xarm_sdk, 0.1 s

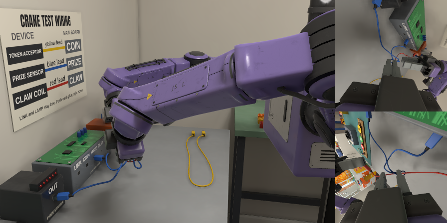R 544 48 107, -29 65 -70, 28 -64 -71, 29. L 530 172 129, 28 -65 -71, 28 -65 70, 4. Base. Camera 378 843 433, 6 -96 -28, -100 -7 0
right.set_servo_cartesian([544.2, 48.4, 106.8, -134.4, 0.1, 23.7])
right.set_gripper_position(267)
left.set_servo_cartesian([530.0, 172.4, 129.1, 135.3, 0.0, 23.4])
left.set_gripper_position(36)
base.move(0.0, 0.0, 0.0)

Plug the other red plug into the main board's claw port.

right.set_servo_cartesian([544.2, 48.5, 106.5, -134.4, 0.0, 23.6])
right.set_gripper_position(347)
left.set_servo_cartesian([529.9, 172.3, 129.1, 135.3, 0.0, 23.4])
left.set_gripper_position(0)
base.move(-0.1, 0.0, 0.0)
